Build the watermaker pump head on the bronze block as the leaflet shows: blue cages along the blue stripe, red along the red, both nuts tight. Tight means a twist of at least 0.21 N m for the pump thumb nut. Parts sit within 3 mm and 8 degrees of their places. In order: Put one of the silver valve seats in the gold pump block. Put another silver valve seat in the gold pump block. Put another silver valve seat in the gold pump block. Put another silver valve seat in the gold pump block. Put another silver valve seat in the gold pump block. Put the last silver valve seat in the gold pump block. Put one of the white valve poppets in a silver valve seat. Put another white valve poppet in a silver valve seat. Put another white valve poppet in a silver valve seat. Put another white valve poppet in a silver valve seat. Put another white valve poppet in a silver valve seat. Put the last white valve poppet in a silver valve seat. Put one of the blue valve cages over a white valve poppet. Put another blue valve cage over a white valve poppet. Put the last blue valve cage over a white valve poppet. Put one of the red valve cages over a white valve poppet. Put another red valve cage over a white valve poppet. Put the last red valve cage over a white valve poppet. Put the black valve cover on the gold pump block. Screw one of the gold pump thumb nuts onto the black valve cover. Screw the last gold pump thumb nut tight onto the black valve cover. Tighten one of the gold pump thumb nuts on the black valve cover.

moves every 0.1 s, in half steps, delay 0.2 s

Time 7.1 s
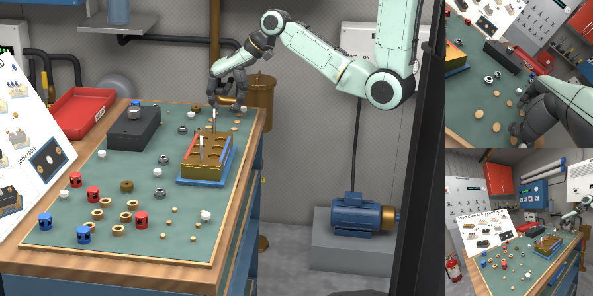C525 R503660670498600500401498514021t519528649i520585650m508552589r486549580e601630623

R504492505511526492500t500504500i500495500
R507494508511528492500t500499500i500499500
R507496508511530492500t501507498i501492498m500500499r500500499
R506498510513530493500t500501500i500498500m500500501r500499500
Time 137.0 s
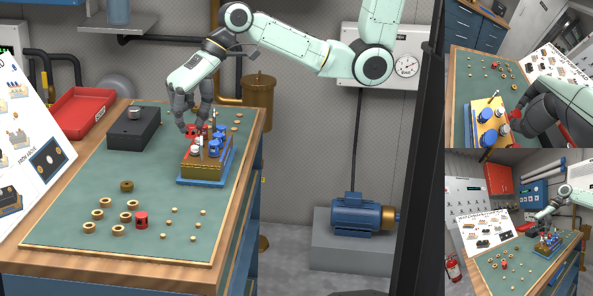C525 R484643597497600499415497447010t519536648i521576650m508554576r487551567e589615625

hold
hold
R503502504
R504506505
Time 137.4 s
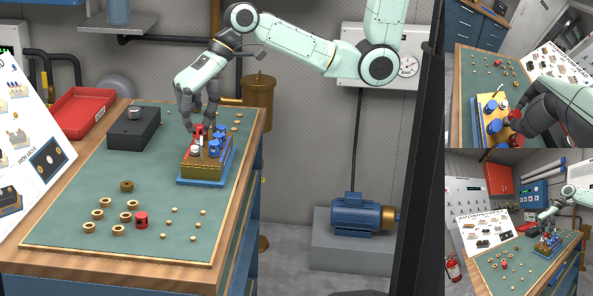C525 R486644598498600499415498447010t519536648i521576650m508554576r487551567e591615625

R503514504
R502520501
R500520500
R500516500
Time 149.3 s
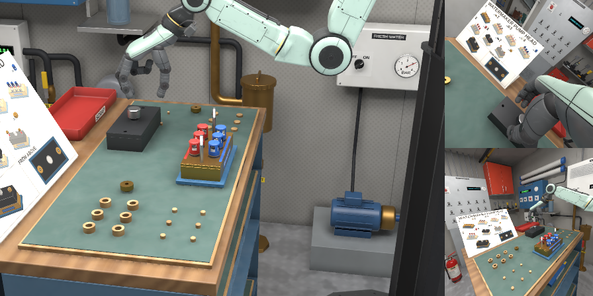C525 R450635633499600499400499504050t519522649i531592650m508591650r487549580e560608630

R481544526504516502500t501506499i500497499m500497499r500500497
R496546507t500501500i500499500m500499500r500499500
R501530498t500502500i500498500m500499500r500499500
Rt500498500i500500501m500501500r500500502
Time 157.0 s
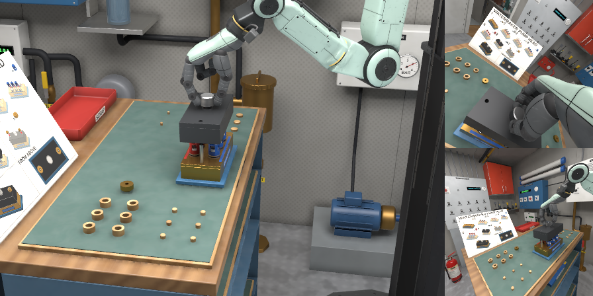C525 R490628597501600500403501523025t520532648i531575650m508576650r487552567e589615623

R499504502
R500504500
R503504499501500503500
R504504500
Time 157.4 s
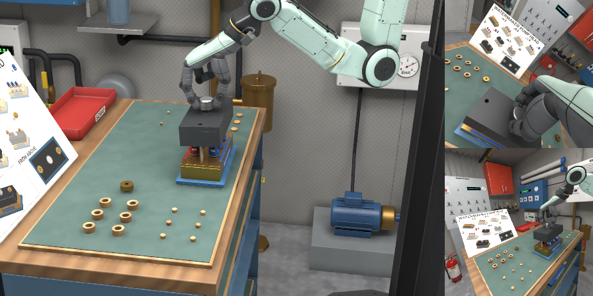C525 R490630598502600500403502523025t520532648i531575650m508576650r487552567e590615623

R504504500500500504500
R505506498502500505500
R505506498t503527492
R504504500
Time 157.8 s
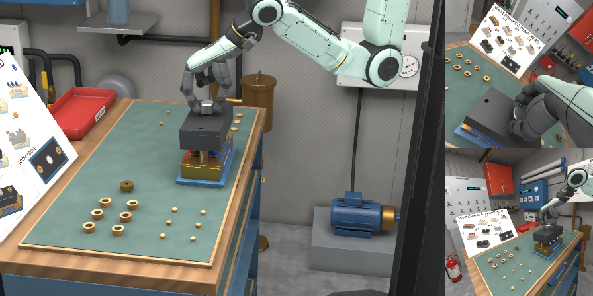C525 R491633597500600500403500523025t520532648i531575650m508576650r487552567e593615624

R504504502499500502500
R502506501
R502504501
R502504501
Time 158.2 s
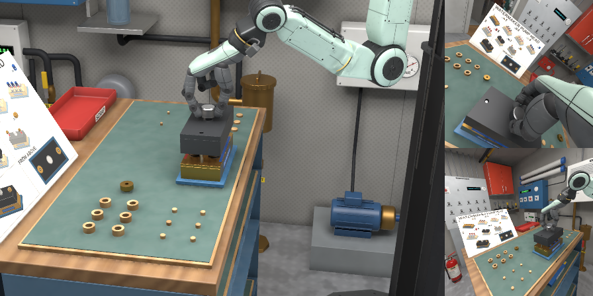C525 R491635597498600501403498523025t520532648i531575650m508576650r487552567e595615625

R500504500
R501504498
R503504499
R502504501
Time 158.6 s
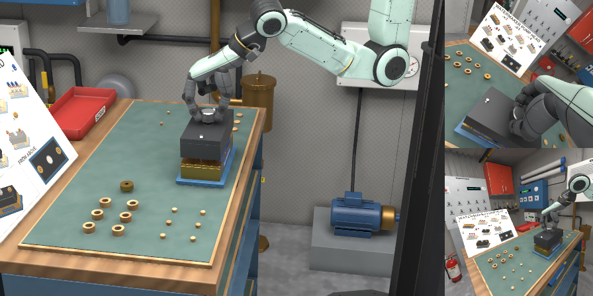C525 R491638597498600500403498523025t520532648i531575650m508576650r487552567e596615625

R502504501
R502504501
R503508499
R501512498
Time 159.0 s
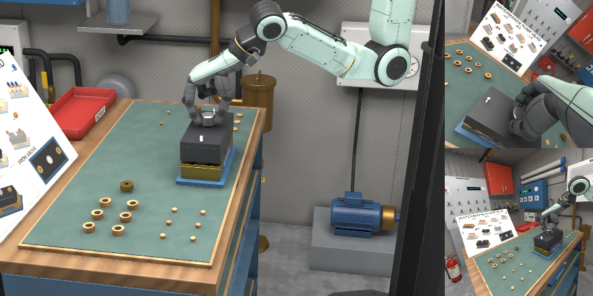C525 R491639597498600500403498523025t520532648i531575650m508576650r487552567e597615626

R501512498
R504512497
hold
hold
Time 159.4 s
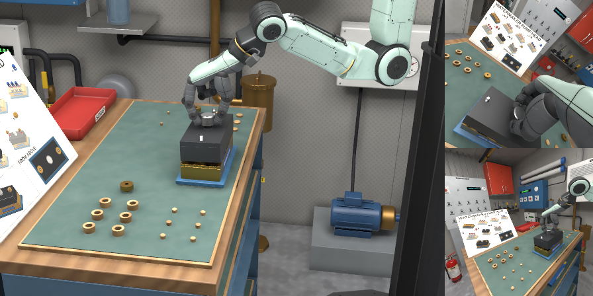C525 R491640598497600500403497523024t519533648i531576650m508576650r487552567e597615626

R504498497
R504484497
R502464496
R501444498
R502446501
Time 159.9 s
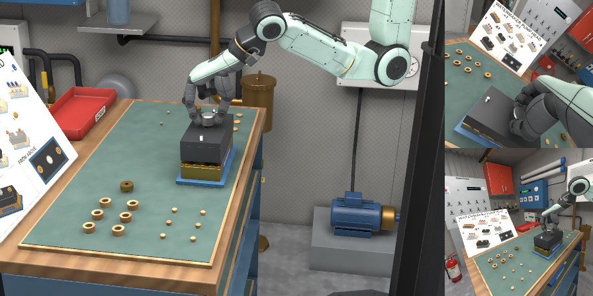C525 R491639597498600500403498523025t520532648i531576650m508576650r487552567e596615625

R502462501
R502480501
R500488500
hold
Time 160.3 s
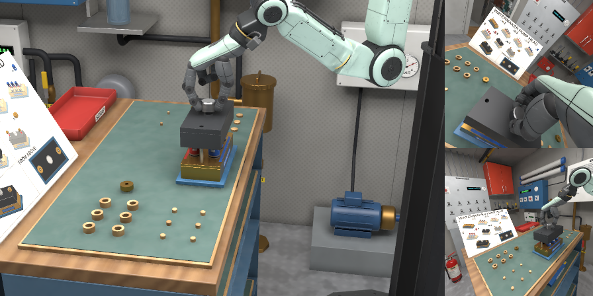C525 R491630597498600500403498523025t520532648i531576650m508576650r487552567e593615624

hold
hold
hold
hold
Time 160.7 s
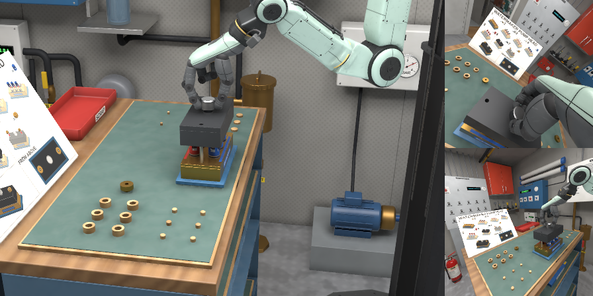C525 R491630597498600500403498523025t520532648i531576650m508576650r487552567e593615624

R500496500
hold
hold
hold
R499492502501500498500
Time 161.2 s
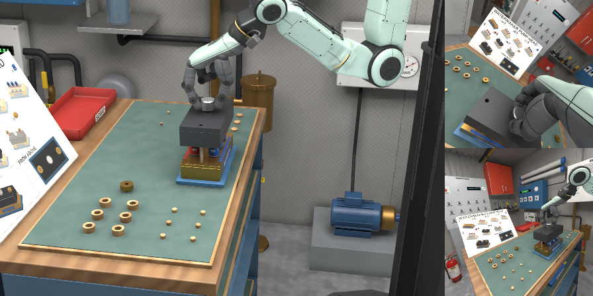C525 R491630597498600500403498523025t520532648i531576650m508576650r487552567e593615624

R494492503500500496500
R494496503500498496500
R497502501
R502504501502500501500
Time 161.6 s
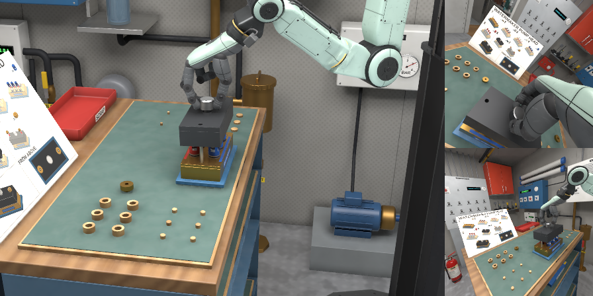C525 R490630598501600501402500522025t520532648i531576650m508576650r487552567e590615623

R504504500501500503500
R505504498500500504500
R505506498502500505500
R504506500
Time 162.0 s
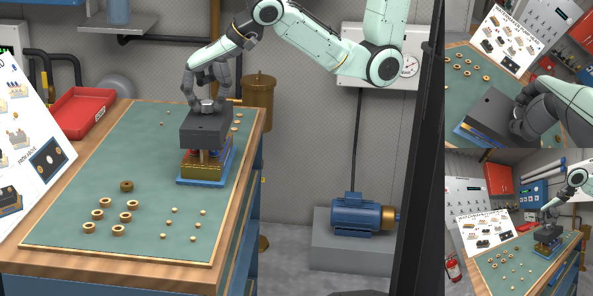C525 R491632598499600501402499522025t520532648i531576650m508576650r487552567e593615624

R504504500
R503504499499500502500
R503504499
R502504501
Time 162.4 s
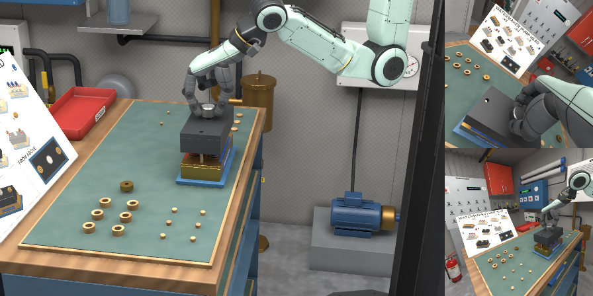C525 R491635598497600502402497522025t520532648i531576650m508576650r487552567e595615625

R502504501
R500504500
R500504500
R502504501
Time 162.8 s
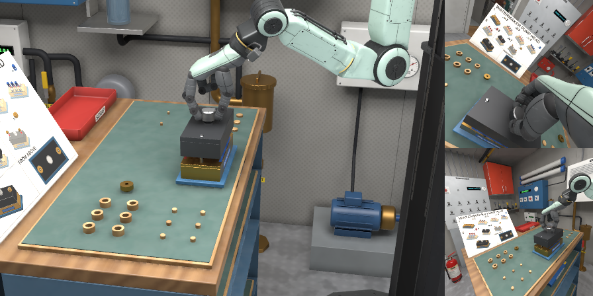C525 R491637598497600502402497522025t520532648i531576650m508576650r487552567e596615625

R502504501
R503504499
R503504499
R502504501
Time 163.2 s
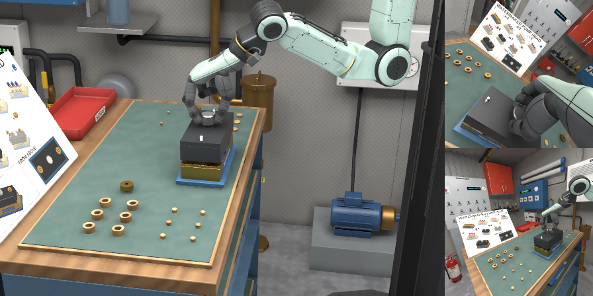C525 R491640597497600501402497522025t520532648i531576650m508576650r487552567e597615626

R502504501
R502502501
hold
hold
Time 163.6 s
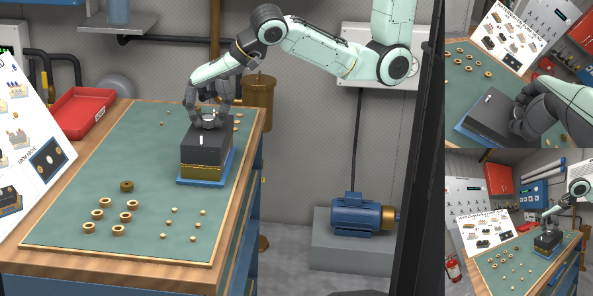C525 R491641598497600501402497522025t520532648i531576650m508576650r487552567e598615626

R500494500
hold
hold
hold
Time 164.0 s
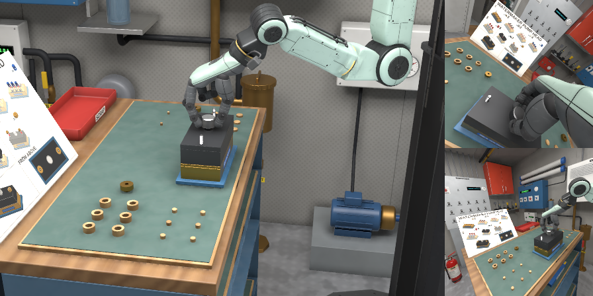C525 R491641598497600502402497522025t520532648i531576650m508576650r487552567e598615626

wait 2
R502494501
hold
R500500500t502520495i498490497m499489496
R500502500500498500500t501507499i499497499m500496499
R502506501500496500500t501500500i500501500m500501500
Rt500500499
Rt500500499i500501500m500501500
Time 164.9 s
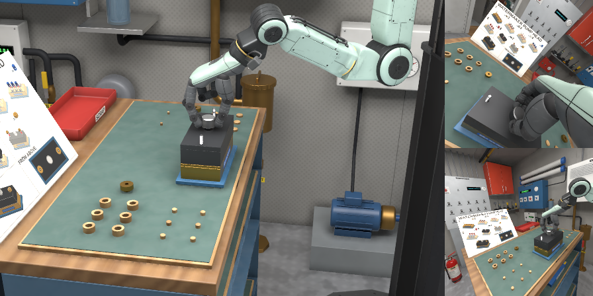C525 R491641598497600501402497520027t521531649i531577650m508577650r487552567e598615626

Rt500499500i500501500m500501500
Rt500497500i500503500m500503500
Rt499494501i500508500m500508500r500498503
Rt499495500i500509500m500509500r500497507
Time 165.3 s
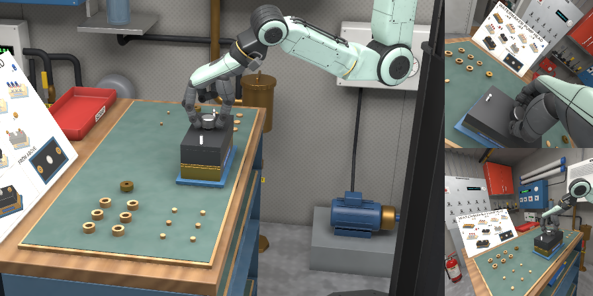C525 R492642598497600501402497520031t521529648i531579650m508579650r487552567e598615626

R500498500t499498500i500505500m500505500r500497508
R500496500r500499507
R500482500500502500500t500501500r500500505
R496468498r500500503
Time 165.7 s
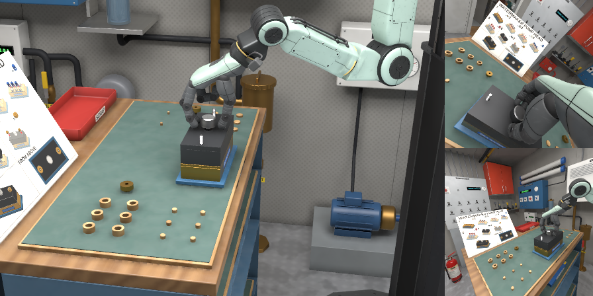C525 R492641598497600501402497520043t519525649i531587650m508587650r487548576e598615626

R483458489500490500500
R467458477501478498500r500500501
R446478466501470498500
R433502456500468500500
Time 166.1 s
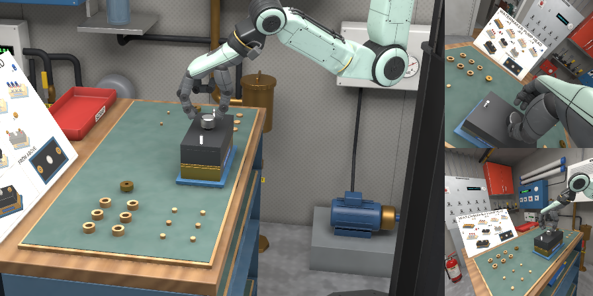C525 R488633595497600501401497513042t520525649i531587650m508587650r487548579e592615624

R427520450498468499500
R425532450498466499500
R425540450497468501500
R427544450497470501500
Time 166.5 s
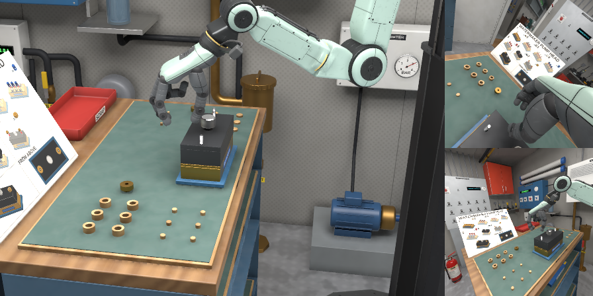C525 R472637585499600501401499487042t520526649i531587650m508587650r487549580e577613619

R429550454499470502500
R431554455498470504500
R437560456496470503500
R443562462497472501500
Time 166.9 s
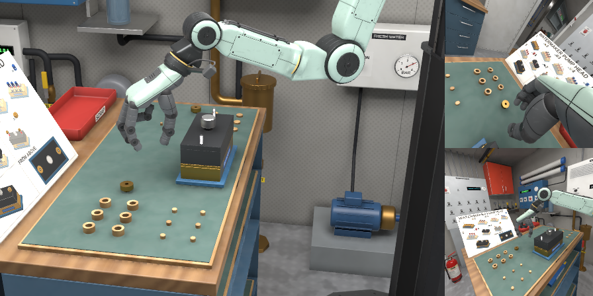C525 R456647574499600500406499465042t520526649i531587650m508587650r487549580e563609615

R462556474499476502500
R478546486498482504500
R492528493
R498508499499498502500
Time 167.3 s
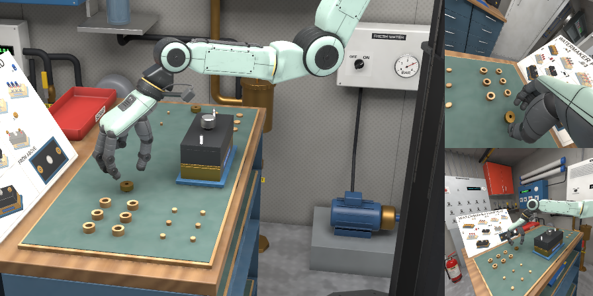C525 R447660568499600500415499448042t520526649i531587650m508587650r487549580e553604613

hold
hold
hold
hold
